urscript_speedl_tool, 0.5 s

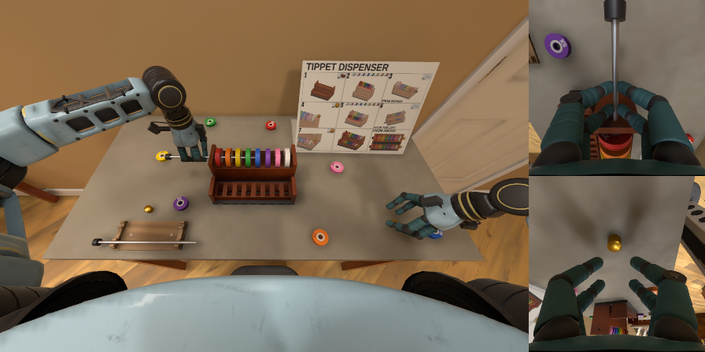R 372 484 163, -39 91 15, -35 0 -94, 35, tips 19 -26 131, 19 25 131, -19 26 131, -19 -26 131. L -206 434 344, 0 100 0, 1 0 100, 1, tips 19 6 130, 19 -10 130, -19 -10 130, -19 7 130. Base. Head 0 58. Camera 541, 0 85 53, 100 0 0

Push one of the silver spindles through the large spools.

speedl(in_tool([0.000, 0.000, 0.000, 0.00, 0.00, 0.00]), a=5) # right
rq_move(174) # right
set_thumb([0.000, 0.000, 0.000]) # right
set_index([0.000, 0.000, 0.000]) # right
set_middle([0.000, 0.000, 0.000]) # right
set_ring([0.000, 0.000, 0.000]) # right
speedl(in_tool([-0.015, 0.000, -0.002, 0.00, 0.00, 0.00]), a=5) # left
rq_move(255) # left
set_thumb([0.000, 0.000, 0.000]) # left
set_index([0.000, 0.000, 0.000]) # left
set_middle([0.000, 0.000, 0.000]) # left
set_ring([0.000, 0.000, 0.000]) # left
set_base([0.000, 0.000, 0.000])
set_head([0.00, 0.00])
